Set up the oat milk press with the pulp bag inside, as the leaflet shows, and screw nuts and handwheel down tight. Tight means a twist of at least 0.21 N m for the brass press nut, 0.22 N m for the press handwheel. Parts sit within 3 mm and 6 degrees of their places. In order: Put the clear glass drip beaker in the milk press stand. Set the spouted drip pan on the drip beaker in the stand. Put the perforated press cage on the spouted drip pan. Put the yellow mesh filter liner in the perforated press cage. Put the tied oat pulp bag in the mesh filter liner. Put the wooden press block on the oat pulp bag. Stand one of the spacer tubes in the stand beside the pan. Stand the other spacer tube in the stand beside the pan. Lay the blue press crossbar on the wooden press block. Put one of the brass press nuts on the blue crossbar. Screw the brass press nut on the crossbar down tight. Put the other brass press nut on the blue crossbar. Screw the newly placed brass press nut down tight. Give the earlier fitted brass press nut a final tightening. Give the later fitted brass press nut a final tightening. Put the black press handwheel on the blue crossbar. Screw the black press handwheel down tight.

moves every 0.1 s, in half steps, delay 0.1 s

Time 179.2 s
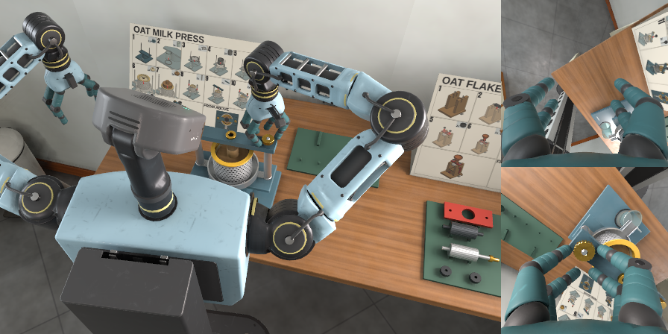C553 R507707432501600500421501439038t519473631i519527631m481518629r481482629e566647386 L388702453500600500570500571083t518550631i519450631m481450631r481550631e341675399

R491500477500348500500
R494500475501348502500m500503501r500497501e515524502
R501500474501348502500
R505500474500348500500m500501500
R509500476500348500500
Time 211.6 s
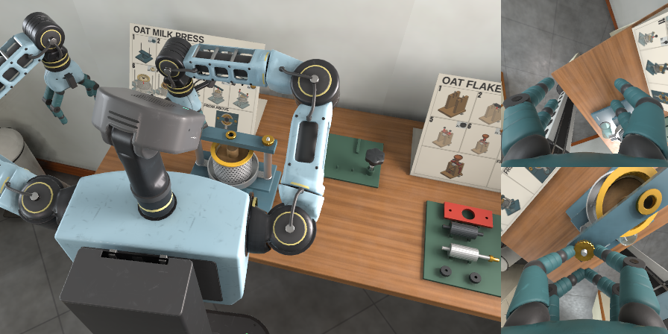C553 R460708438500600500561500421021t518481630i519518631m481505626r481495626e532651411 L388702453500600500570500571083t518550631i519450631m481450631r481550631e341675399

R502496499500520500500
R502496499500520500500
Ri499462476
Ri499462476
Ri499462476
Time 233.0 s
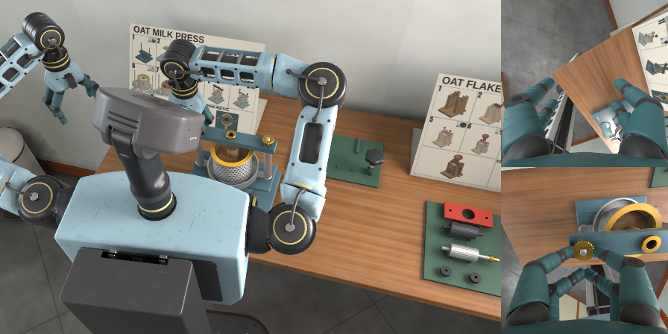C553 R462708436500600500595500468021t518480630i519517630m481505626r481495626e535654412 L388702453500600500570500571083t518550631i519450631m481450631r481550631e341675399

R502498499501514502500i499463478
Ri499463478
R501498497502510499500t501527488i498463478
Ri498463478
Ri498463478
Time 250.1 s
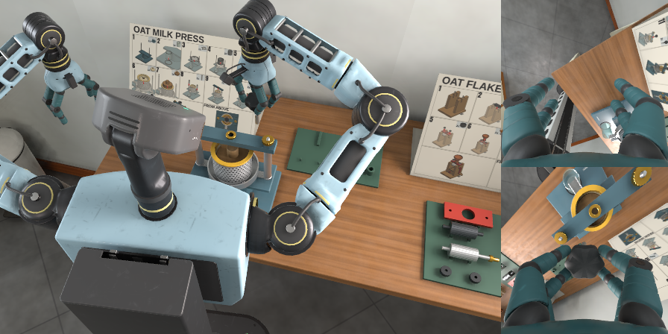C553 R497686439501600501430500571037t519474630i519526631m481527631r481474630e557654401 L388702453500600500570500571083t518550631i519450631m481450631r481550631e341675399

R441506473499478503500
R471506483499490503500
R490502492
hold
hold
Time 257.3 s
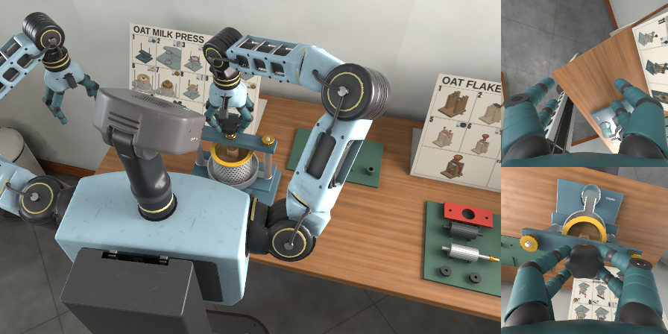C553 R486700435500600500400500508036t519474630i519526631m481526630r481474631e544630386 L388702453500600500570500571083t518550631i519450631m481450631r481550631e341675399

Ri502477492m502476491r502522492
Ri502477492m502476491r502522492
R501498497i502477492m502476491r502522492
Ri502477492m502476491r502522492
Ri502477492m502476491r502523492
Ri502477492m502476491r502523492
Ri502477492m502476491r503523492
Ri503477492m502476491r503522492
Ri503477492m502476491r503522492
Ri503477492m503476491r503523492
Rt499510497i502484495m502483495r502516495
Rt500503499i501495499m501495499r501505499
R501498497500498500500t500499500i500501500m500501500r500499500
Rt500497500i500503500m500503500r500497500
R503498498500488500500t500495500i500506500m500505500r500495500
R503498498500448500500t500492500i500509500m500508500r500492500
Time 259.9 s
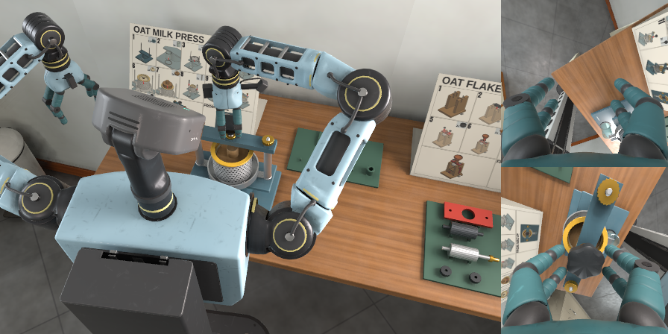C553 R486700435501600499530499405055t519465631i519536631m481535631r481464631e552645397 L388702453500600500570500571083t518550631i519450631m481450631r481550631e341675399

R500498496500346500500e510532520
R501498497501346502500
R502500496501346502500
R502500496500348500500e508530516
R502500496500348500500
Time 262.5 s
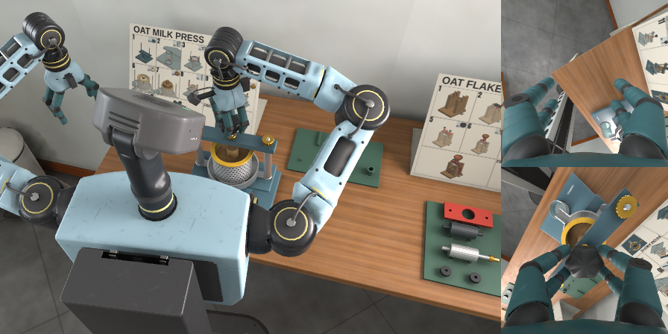C553 R486700435500600500458500591036t519474631i519526631m481528631r481472631e555664407 L388702453500600500570500571083t518550631i519450631m481450631r481550631e341675399

R501498497500576500500e500482493
R501498497500616500500m500475491
R501498497502640499500
R501498497502648499500
R501498497500652500500e499472487
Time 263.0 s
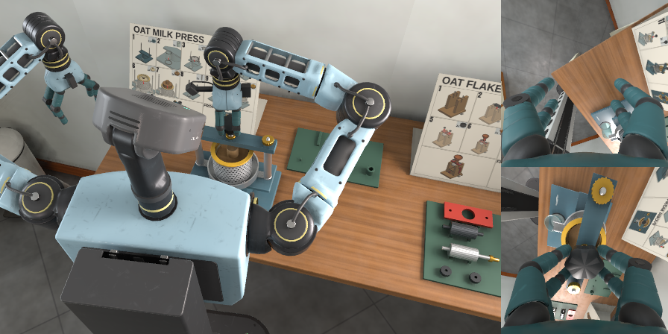C553 R486700435500600500520500598034t520475630i519525631m481527631r481473631e555660405 L388702453500600500570500571083t518550631i519450631m481450631r481550631e341675399

R501498497501652502500
R501498497501654502500
R501498497502652499500e495468484
R501498497500652500500
R501498497500652500500
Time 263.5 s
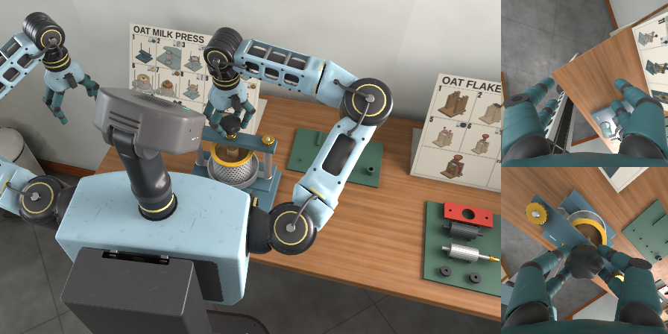C553 R486700435500600500596500528034t520475630i519525631m481527631r481473631e555653402 L388702453500600500570500571083t518550631i519450631m481450631r481550631e341675399

R501498497500652500500e492468484
R501498497502652499500
R501498497502652499500
R501498497500654500500
R502498499500654500500e489466481
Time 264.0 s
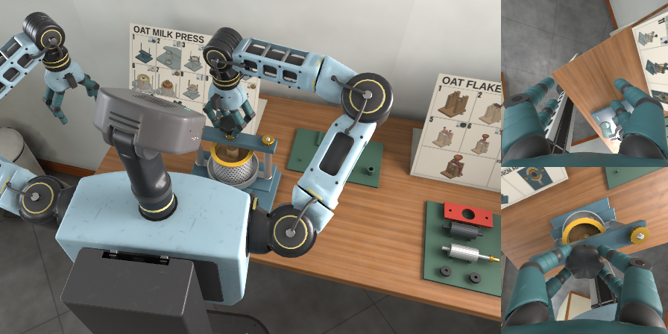C553 R486700435501600500570500428034t520475630i519525631m481527631r481473631e554647399 L388702452500600500570500571083t518550631i519450631m481450631r481550631e341675399

R502498499500652500500
R501498497500652500500
R501498497500652500500e484464477
R502498499500652500500
R502498499499652498500
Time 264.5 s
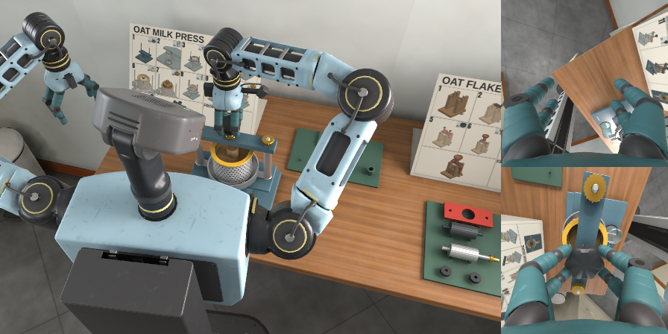C553 R486700435500600500469499405034t520475630i519525631m481527631r481473631e551640394 L388702452500600500570500571083t518550631i519450631m481450631r481550631e341675399

R501498497500652500500
R501498497500652500500e472460470
R502498499500652500500
R502498499500622500500
R502496499500576500500
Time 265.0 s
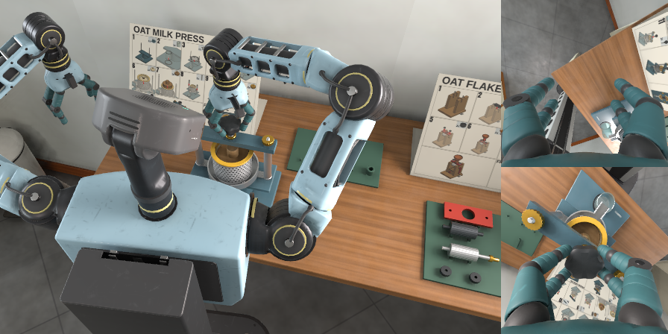C553 R486700435500600500401499483034t520475630i519525631m481527631r481473631e546632388 L388702452500600500570500571083t518550631i519450631m481450631r481550631e341675399

hold
hold
hold
hold
Rt499510497i501484495m501482494r501518494
Rt500503499i500495499m500495499r500505499
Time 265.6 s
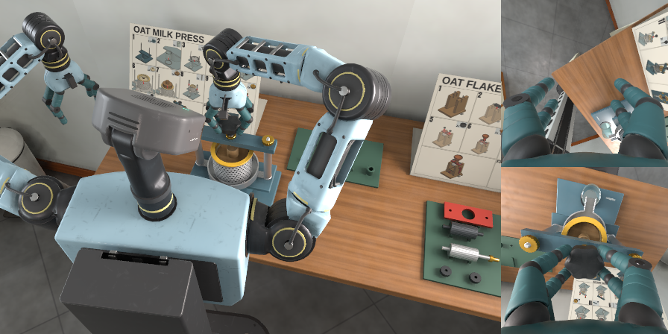C553 R486700435500600500400500506036t520474630i519526631m481528631r481472631e545631387 L388702452500600500570500571083t518550631i519450631m481450631r481550631e341675399

Rt500499500i500501500m500501500r500499500
R502498499500490500500t500497500i500503500m500503500r500497500
R502498499500450500500t500495500i500505500m500505500r500495500
R502498499500404500500t499491500i500509500m500508500r500492500
R502500499500368500500t499490501m500506500
R503500498500354500500t499494501i500505500m500503500r500496500e523538530
R503500498500350500500t499499500i500501500r500499500
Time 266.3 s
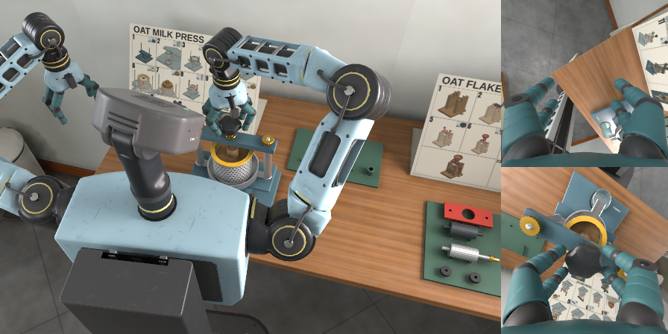C553 R486700435500600500411500455055t519464631i519535631m481535631r481465631e549636391 L388702453500600500570500571083t518550631i519450631m481450631r481550631e341675399

R502500496500348500500
R501500497500348500500t500501500e517536527
R501500497500346500500
R501500497500348500500
R501500497500348500500e511534522
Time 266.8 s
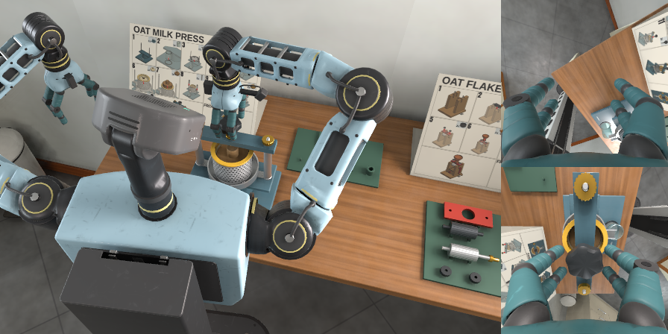C553 R486700435501600499498499400055t519464631i519535631m481536631r481464631e552644397 L388702453500600500570500571083t518550631i519450631m481450631r481550631e341675399

R501500497500348500500
R501500497500346500500
R501498497500346500500e507532519
R501500497500348500500
R501500497500348500500
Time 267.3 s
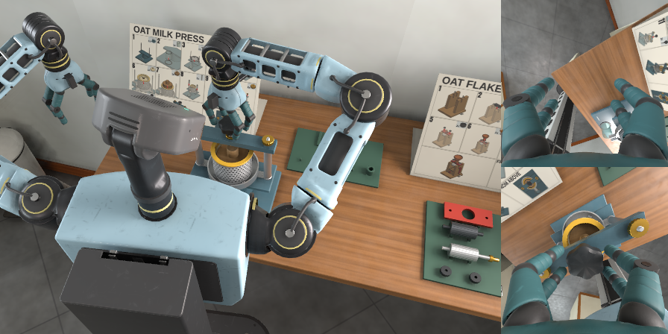C553 R486700435501600500588499452055t519464631i519535631m481536631r481464631e554650401 L388702453500600500570500571083t518550631i519450631m481450631r481550631e341675399

R502500496498348501500e507530515
R503500498498348501500
R502500496498348501500
R502500496501346502500
R502500496501346502500e504530514
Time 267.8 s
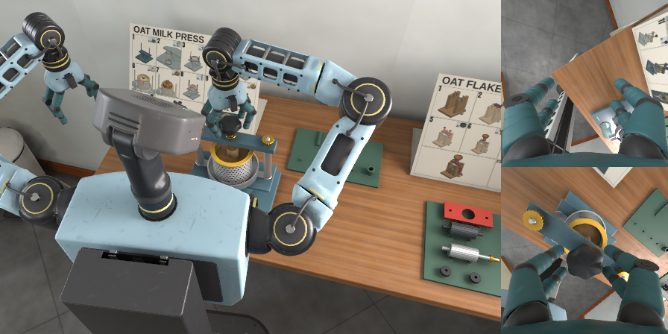C553 R486700435501600500583499556055t519464631i519535631m481536631r481464631e555657404 L388702452500600500570500571083t518550631i519450631m481450631r481550631e341675399

R502498496501346502500
R502498496500348500500
R501500497500348500500e500524512
R502500499500356500500
R502500499500396500500
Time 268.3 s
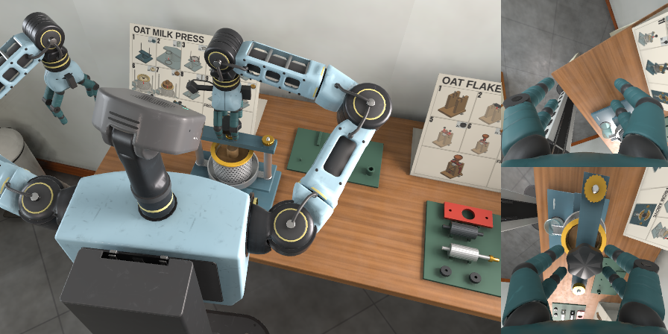C553 R486700435499600501489499599055t519464631i519535631m481536631r481464631e556662406 L388702453500600500570500571083t518550631i519450631m481450631r481550631e341675399

R503500498500442500500
R502500496
hold
hold
hold
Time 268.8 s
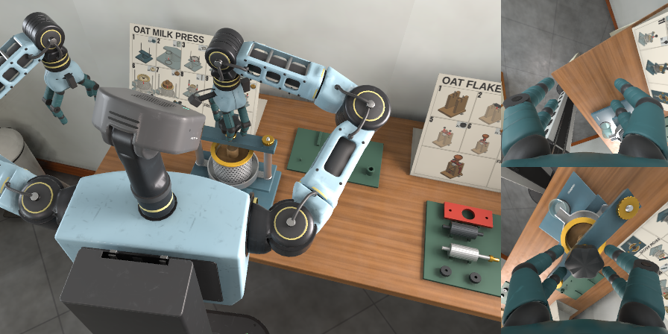C553 R486700435499600500455499589055t519464631i519535631m481536631r481464631e556664407 L388702452500600500570500571083t518550631i519450631m481450631r481550631e341675399

Rt500512500i500488500m500488500r500512500
R501498497500502500500
Rt500512500i500488500m500488500r500512500
Rt500502499i500496499m500495499r500504499
R501500497500502500500t500508497i500487496m500485495r500514496
R502500499500510500500t500514495i500477492m500475491r500524492
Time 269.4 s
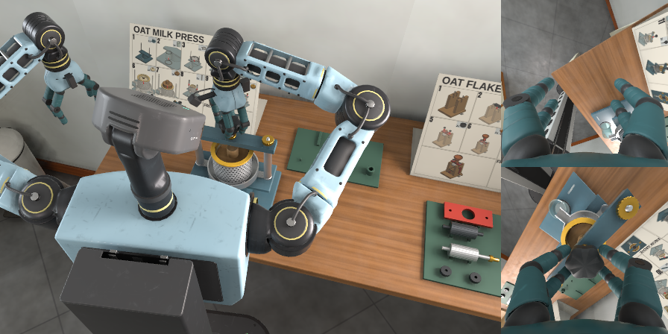C553 R486700435499600500456499590038t519473631i519528631m481529632r481472632e556664407 L388702453500600500570500571083t518550631i519450631m481450631r481550631e341675399

R501500497500548500500t500516495i500476492m500474491r500526491
R501498497500594500500i500477492r500525491
R501498497500630500500e500474488
R501498497500646500500t499514496
R501498497500652500500
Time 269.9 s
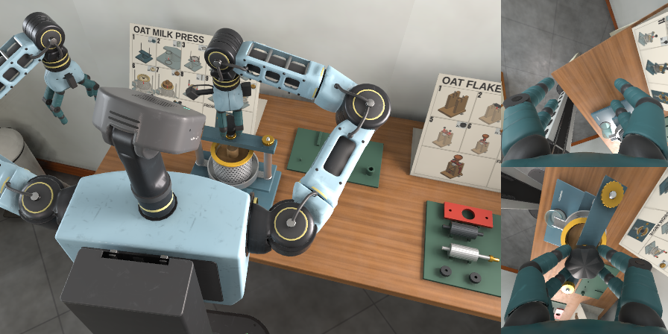C553 R486701435500600500506500600035t519475630i519526631m481527631r481473631e555660406 L388702453500600500570500571083t518550631i519450631m481450631r481550631e341675399

R501498497500652500500
R501498497502652499500e497472488
R501498497502652499500
R501498497500654500500e495466484
R501498497500654500500
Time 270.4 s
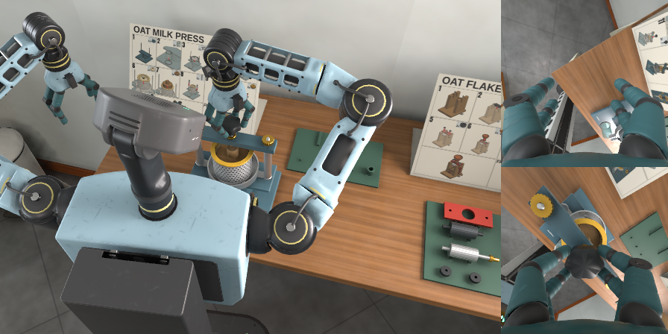C553 R486701435501600501591499542035t519475630i519526631m481527631r481473631e555655403 L388702453500600500570500571083t518550631i519450631m481450631r481550631e341675399

R501498497500654500500
R501498497500652500500
R501498497502652499500e491468482
R501498497502654499500
R502498499500654500500
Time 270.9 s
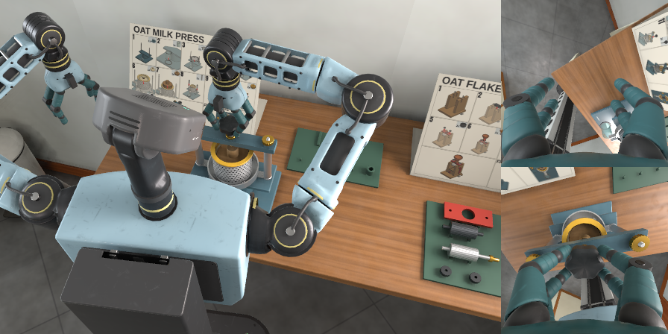C553 R486701435501600500579499439035t519475630i519526631m481527631r481473631e554648399 L388702453500600500570500571083t518550631i519450631m481450631r481550631e341675399

R502498499500654500500e489466481
R502498499500652500500
R501498497500652500500
R501498497500652500500e484464477
R501498497500654500500
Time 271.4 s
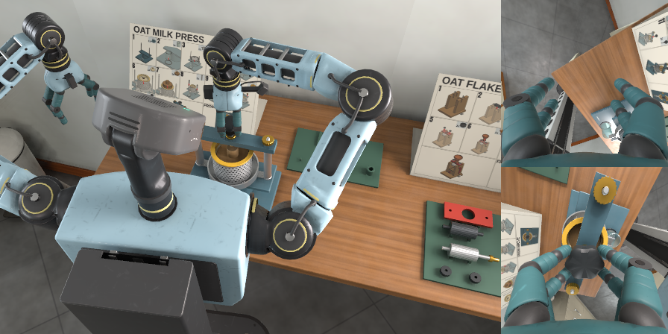C553 R486701435500600499482499402035t519475630i519526631m481527631r481473631e552642395 L388702452500600500570500571083t518550631i519450631m481450631r481550631e341675399

R501498497500654500500
R501498497500654500500
R501498497500652500500e472460470
R502498499500646500500
R502498499500604500500
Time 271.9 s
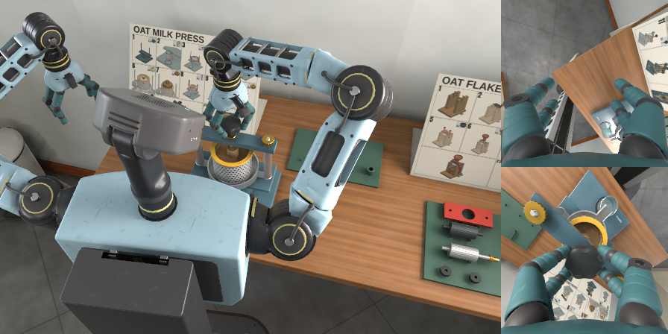C553 R486701435499600500404499471035t519475630i519526631m481527631r481473631e547634389 L388702453500600500570500571083t518550631i519450631m481450631r481550631e341675399

R502498499500558500500
hold
hold
hold
hold
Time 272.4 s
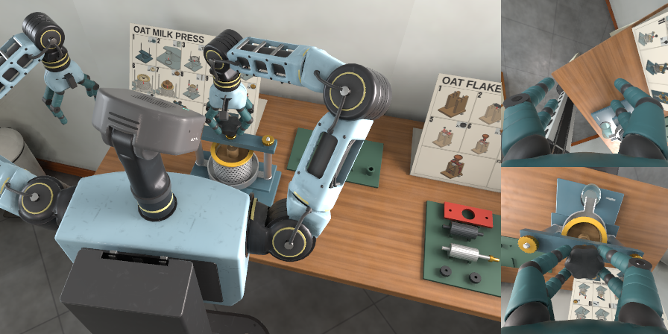C553 R486701435499600500400499506036t519474630i519526631m481527631r481473631e546632388 L388702452500600500570500571083t518550631i519450631m481450631r481550631e341675399

Rt500507499i500488497m500487497r500513497
Rt500501500i500501500m500501500r500501500
R502498499500498500500t500498500i500502500m500502500r500498500
R502498499500490500500t500496500i500504500m500504500r500496500
R502498499500450500500t500492500i500508500m500507500r500492500
R502498499500406500500t499491500i500509500m500508500r500492500
R502500496500370500500i500506500m500505500r500495500
R502500496500354500500t499498500i500502500m500502500
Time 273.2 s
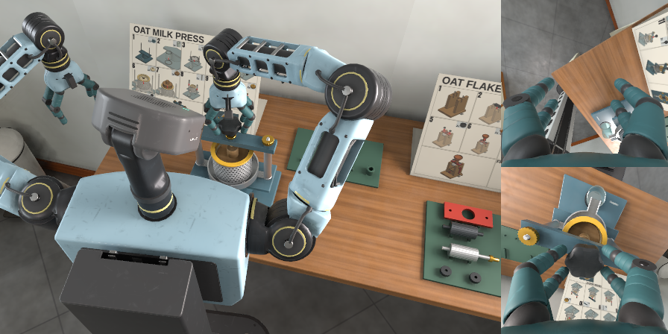C553 R486701435500600499403500475053t519465631i519535631m481535631r481465631e548635390 L388702453500600500570500571083t518550631i519450631m481450631r481550631e341675399

R503500498500348500500e521536527
R502500499501348502500
R502500499501348502500
R501500497500348500500
R501500497500348500500e510534524
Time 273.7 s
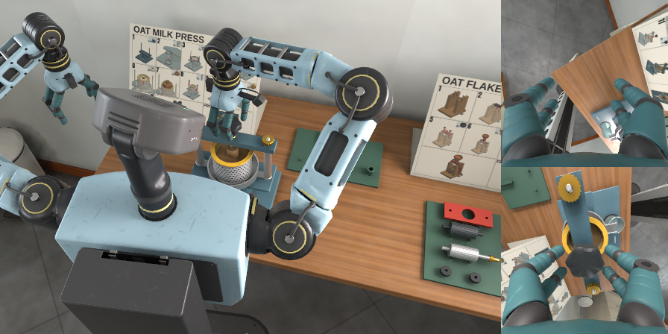C553 R486701435500600499476499403055t518464631i519536631m481536631r481464631e552643396 L388702452500600500570500571083t518550631i519450631m481450631r481550631e341675399

R501500497500348500500
R501500497500346500500
R501500497501346502500
R501500497501346502500e506530517
R501500497500348500500
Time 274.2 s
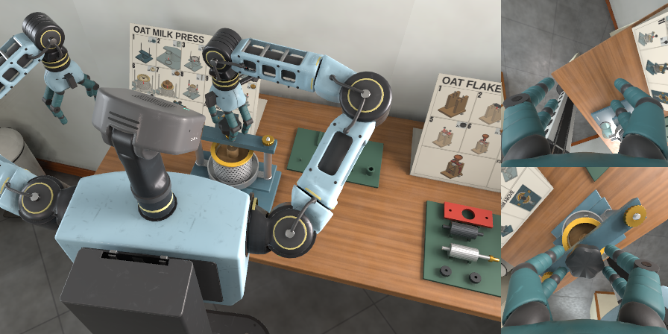C553 R486701435501600500576499435055t518464631i519536631m481536631r481464631e554650400 L388702452500600500570500571083t518550631i519450631m481450631r481550631e341675399

R501498497500348500500
R502498496500348500500
R502500496501348502500e507530515
R502500496501348502500
R502500496500348500500
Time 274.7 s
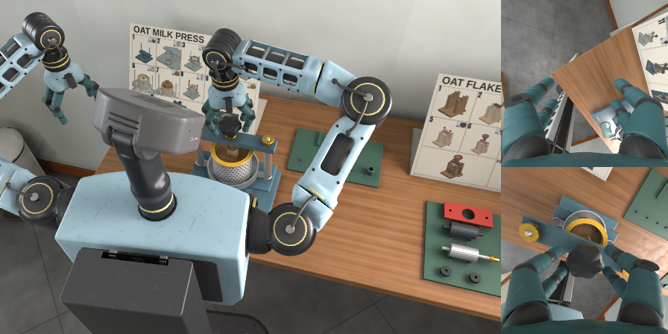C553 R486701435501600501593499536055t518464631i519536631m481536631r481464631e555656403 L388702453500600500570500571083t518550631i519450631m481450631r481550631e341675399

R502500496500348500500e501528513
R501500497500346500500
R501500497500346500500
R503500498500346500500e500526512
R503500498500356500500
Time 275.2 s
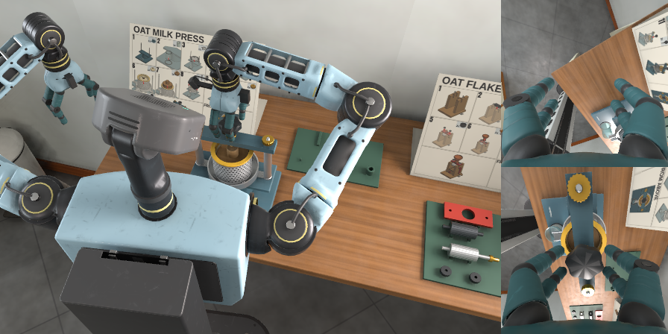C553 R486701435500600501510499599055t518464631i519536631m481536631r481464631e556662406 L388702453500600500570500571083t518550631i519450631m481450631r481550631e341675399

R503498498500396500500
hold
hold
R501500497500494500500
hold
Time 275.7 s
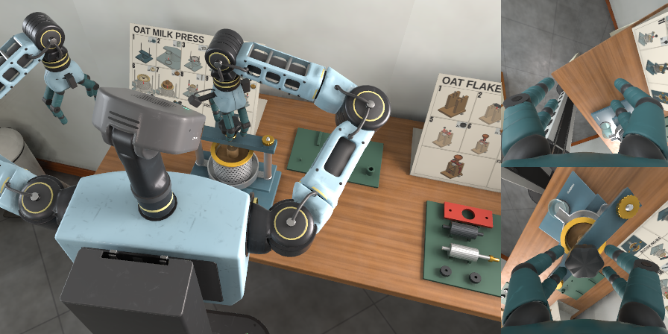C553 R486701435500600501455499590055t518464631i519536631m481536631r481464631e556664407 L388702453500600500570500571083t518550631i519450631m481450631r481550631e341675399

hold
hold
R501500497500502500500t500512500i500488500m500488500r500512500
hold
Rt500512500i500488500m500488500r500512500
